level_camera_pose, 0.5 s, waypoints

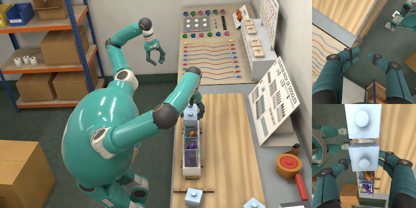R 55 1003 1211, -9 99 7, 99 10 -7, 57, tips 0 -36 145, 12 38 146, -12 38 147. L -92 952 1641, 18 98 -1, -89 16 -42, 16, tips 0 17 145, 12 -16 146, -12 -16 147. Base. Camera 1220, -6 60 79, 99 11 0
R514751553491599507599510493057t500500500i500500500m500500500 L477738660518598499411516458016t500500500i500500500m500500500 B500500500

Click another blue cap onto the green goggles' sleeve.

R513753553499600497600501491042t500533489i500472493m500472493 Li500501500
